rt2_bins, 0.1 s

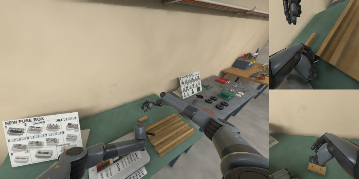R 654 -239 973, -16 69 -71, 97 23 0, 22, tips 17 27 123, 25 66 124, 6 66 124, -13 40 67. L 528 -174 839, 0 0 -100, -97 24 0, 5, tips 17 -31 107, 25 -62 109, 6 -44 75, -13 -40 67. Base. Head -14 34. Camera 136 -22 1565, 80 -20 -56, -25 -97 0

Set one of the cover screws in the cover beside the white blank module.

0 128 128 128 128 128 128 198 128 128 128 128 128 128 128 128 128 128 128 128 128 128 128 128 128 128 242 128 128 128 128 128 128 128 128 128 128 128 128 128 128 128 128 128
